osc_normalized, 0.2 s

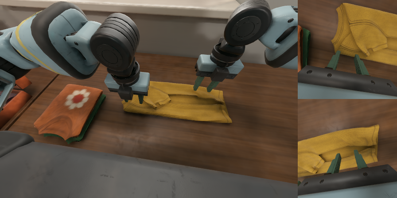R 509 -163 818, -3 -1 -100, -1 -100 1, 41. L 423 91 813, 7 0 -100, 0 -100 0, 44. Base. Head 8 57. Camera 236 10 1116, 54 8 -84, 14 -99 0

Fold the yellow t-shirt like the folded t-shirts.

[0.079, 0.119, 0.010, 0.000, 0.000, 0.000, 0.20, 0.000, 0.000, 0.000, 0.000, 0.000, 0.000, 0.21, 0.000, 0.000, 0.000, 0.000, 0.000]
